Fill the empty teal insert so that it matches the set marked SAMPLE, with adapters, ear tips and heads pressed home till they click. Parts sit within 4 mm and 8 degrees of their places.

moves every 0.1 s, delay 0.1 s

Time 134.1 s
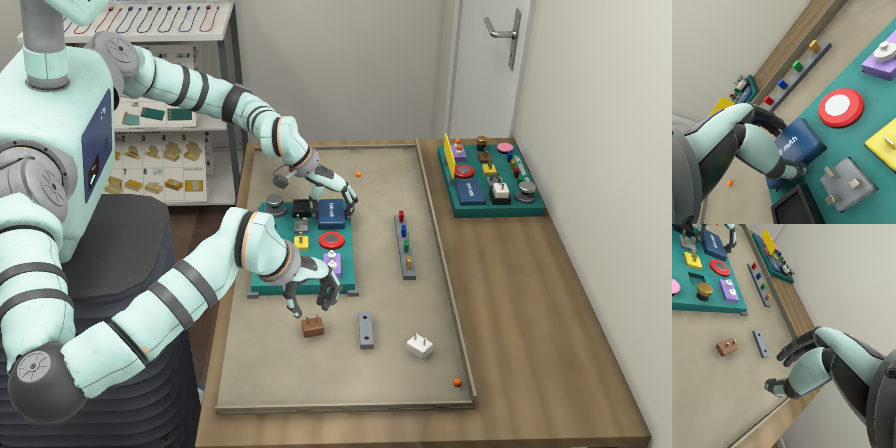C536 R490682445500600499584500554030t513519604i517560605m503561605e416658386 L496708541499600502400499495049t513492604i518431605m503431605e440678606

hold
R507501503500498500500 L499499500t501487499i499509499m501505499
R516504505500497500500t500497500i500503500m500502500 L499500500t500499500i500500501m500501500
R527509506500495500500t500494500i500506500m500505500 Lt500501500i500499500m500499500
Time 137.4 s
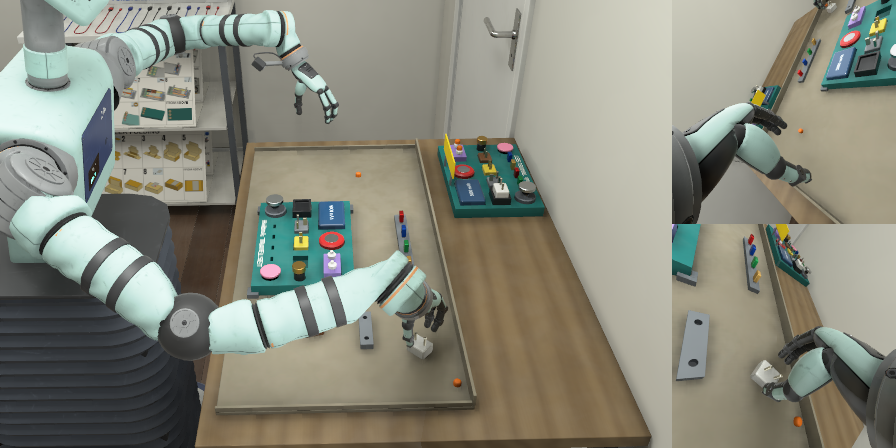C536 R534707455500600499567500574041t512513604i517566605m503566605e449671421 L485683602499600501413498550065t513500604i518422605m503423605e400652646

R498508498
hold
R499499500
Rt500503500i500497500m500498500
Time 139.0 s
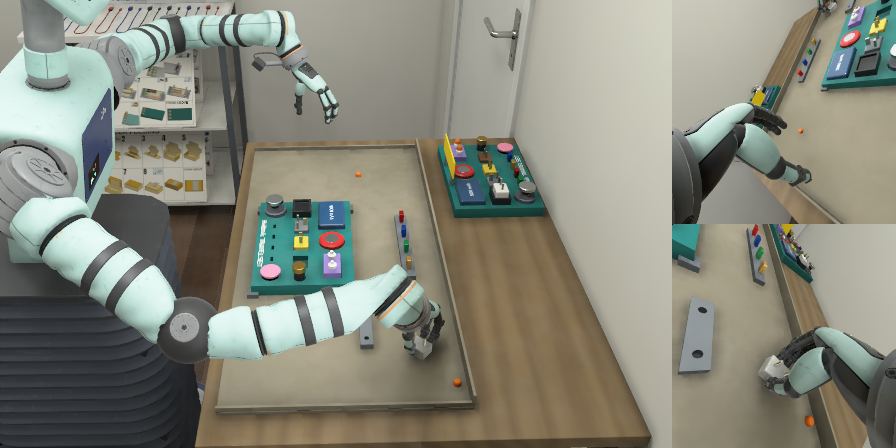C536 R534711454501600499567500574023t513521604i518556606m504557605e448672422 L485683602499600501413498550065t513500604i518422605m503423605e400652646

hold
R498497500t502520494
R497492502
R495486506500501500500
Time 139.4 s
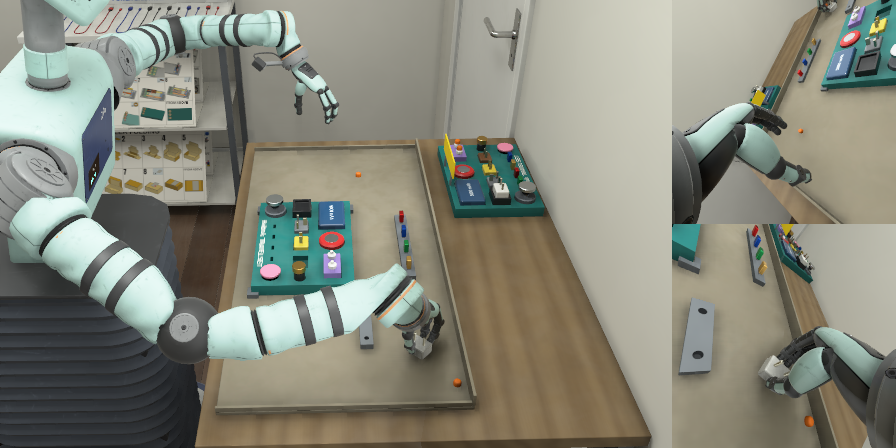C536 R534710455501600499567500574023t513521604i517556606m503557605e448672421 L485683602499600501413498550065t513500604i518422605m503423605e400652646

R488484517500505500500
R482486528500508501500
R477488537500509501500
R474489541499510501500
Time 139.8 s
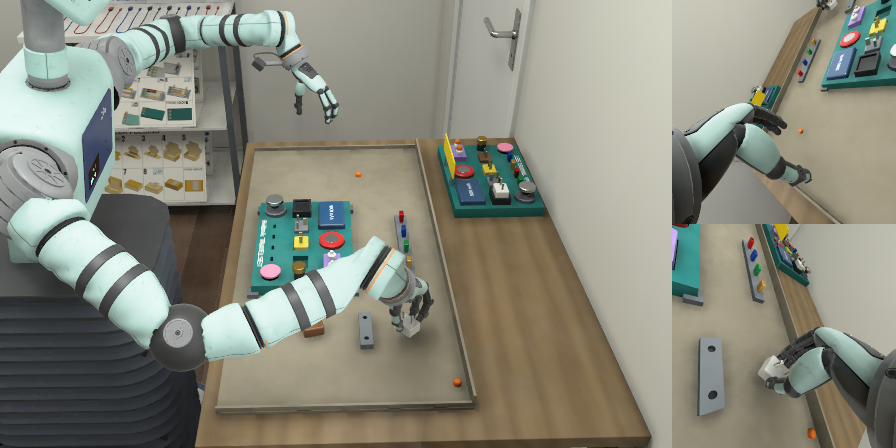C536 R527704466500600498575501566023t513521604i517556606m503557605e446673418 L485683602499600501413498550065t513500604i518422605m503423605e400652646

R474490542499511501500
R476490542500511501500e504506513
R476490543500511501500
R475490544499511501500
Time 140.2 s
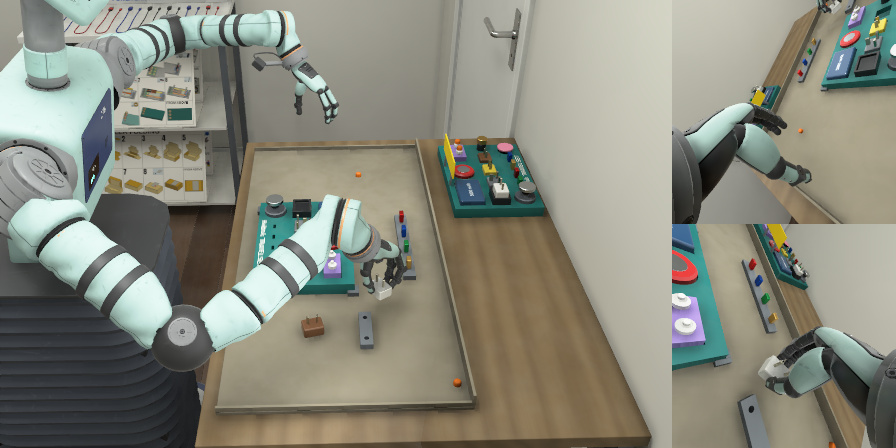C536 R516701485499600497585503553023t513521604i517556606m503557605e447675422 L485683602499600501413498550065t513500604i518422605m503423605e400652646

R474490544499510501500
R474489545499510501500
R474489545499511501500
R475489545499511501500
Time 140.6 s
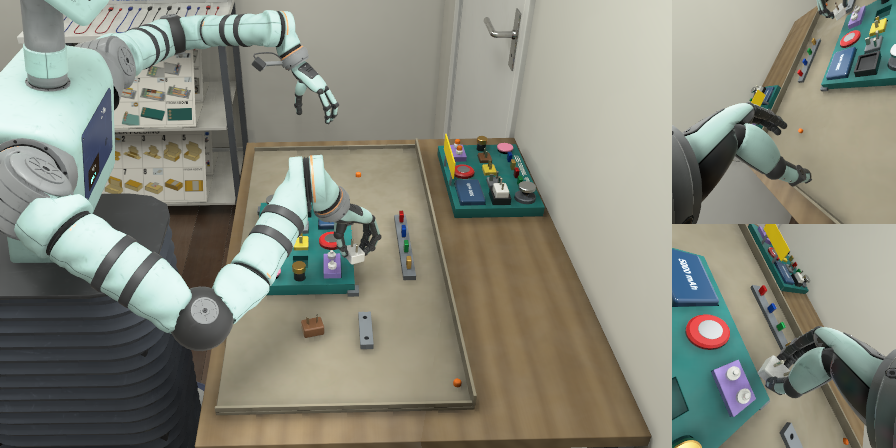C536 R504697505497600495592505538023t513521604i517556606m503557605e452675434 L485683602499600501413498550065t513500604i518422605m503423605e400652646

R476488544499511501500
R477488543499511501500
R476490542499510501500
R474491541499510500500
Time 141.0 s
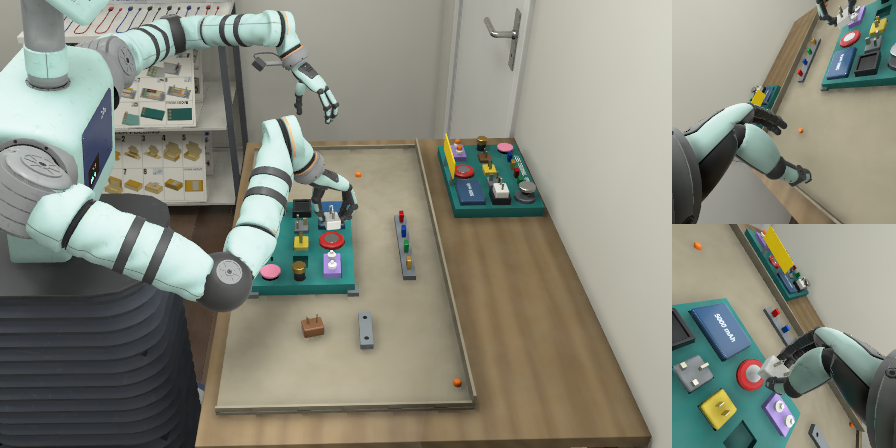C536 R494693525495600493597506523023t513521604i517556606m503557605e456673453 L485683602499600501413498550065t513500604i518422605m503423605e400652646

R473490542499511500500e504487545
R474490541499511500500e507472542
R478495536499509500500e508466535
R482502529499507500500e504471529
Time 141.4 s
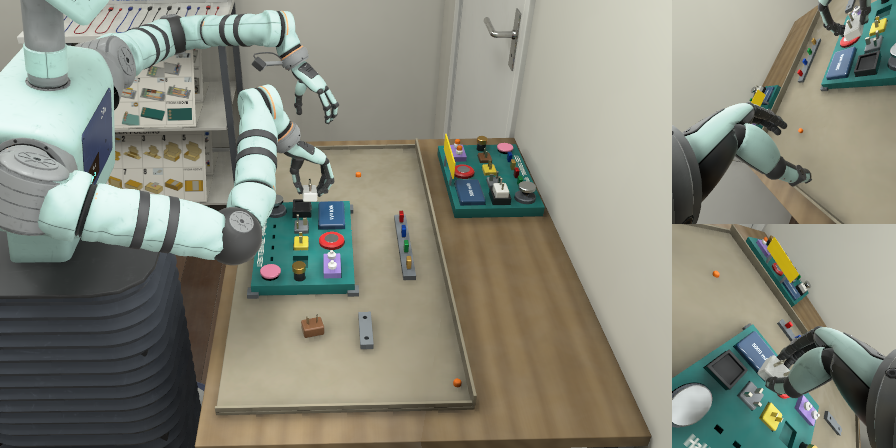C536 R483690543494599492600506507023t513521604i517556606m503557605e459662471 L485683602499600501413498550065t513500604i518422605m503423605e401652646

R488511518500505501500e499489519
R493517508
R497519501501501500500
R499516499
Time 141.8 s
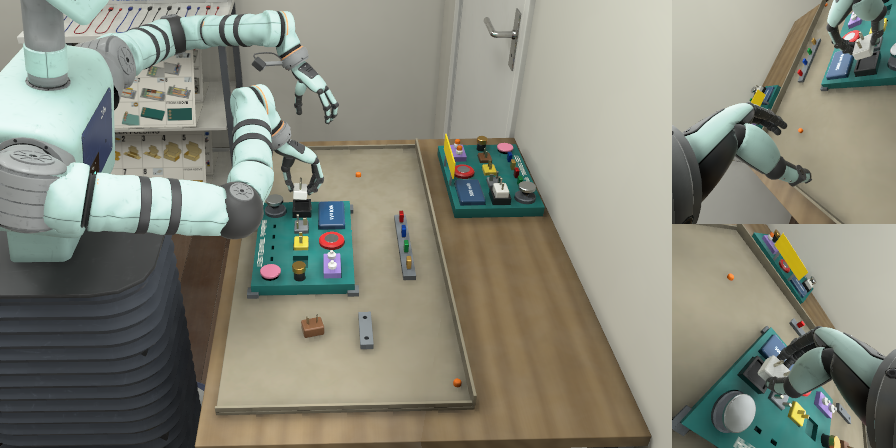C536 R480697548493599492600507502023t513521604i517556606m503557605e458662476 L485683602499600501413498550065t513500604i518422605m503423605e401652646

R499509499
R499501499
hold
hold
hold
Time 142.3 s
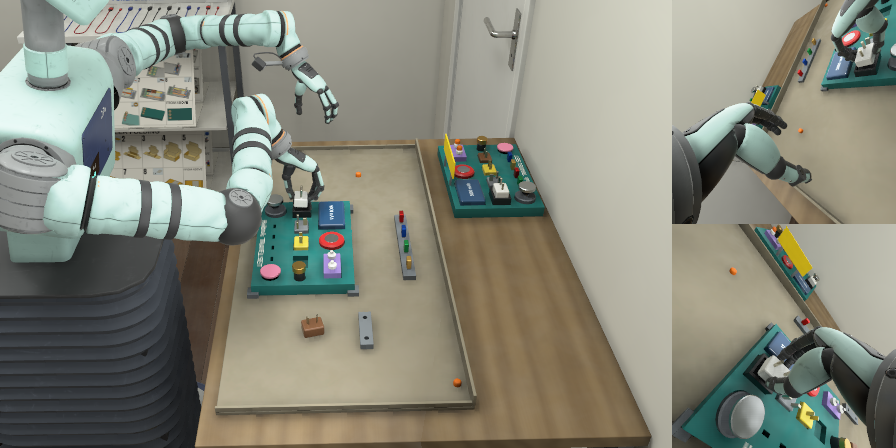C536 R480700548493599492600507502023t513521604i517556606m503557605e457663476 L485683602499600501413498550065t513500604i518422605m503423605e401652646

hold
R499498498
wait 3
R498500499500501499500
R498501500
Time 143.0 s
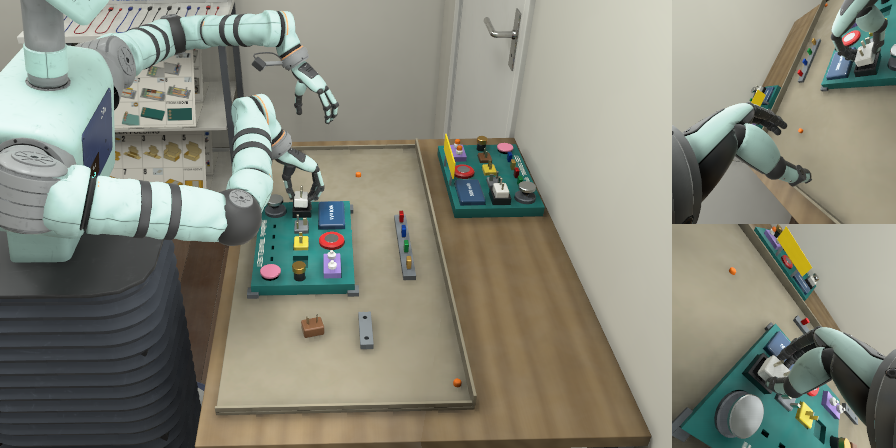C536 R480700548493599492600507502023t513521604i517556606m503557605e457663476 L485683602499600501413498550065t513500604i518422605m503423605e401652646

R498501500
R499501500
R500500500500500499500
R501499501
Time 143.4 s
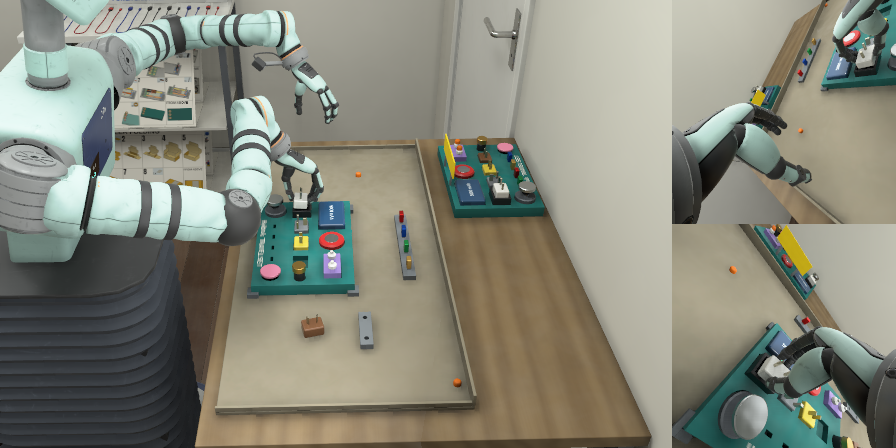C536 R480701548494599492600506501023t513521604i517556606m503557605e457664476 L485683602499600501413498550065t513500604i518422605m503423605e401652646

R501498501
R500498500501500499500
R499499499503500497500
R498501497505500496500
